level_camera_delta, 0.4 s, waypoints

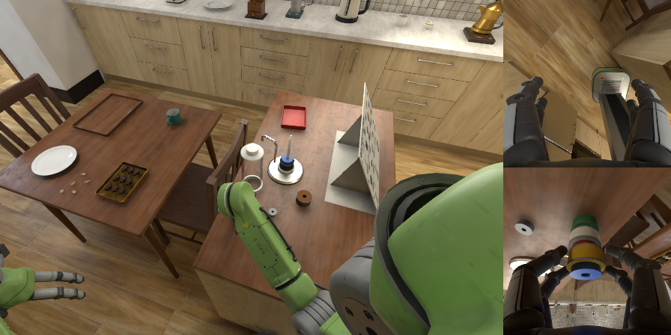R -50 710 441, -6 87 50, -99 0 -12, 57, tips 19 -37 147, 18 37 146, -18 37 147, -18 -36 146. L -451 598 117, 0 100 0, 88 0 47, 126, tips 18 74 147, 18 -74 147, -18 -74 147, -18 74 147. Base. Head -28 50. Camera 799, 0 77 64, 100 0 0

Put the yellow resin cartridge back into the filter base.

R500500500499500500494t500505500i500495500m500495500r500505500 L501500500 B500500500 E501500
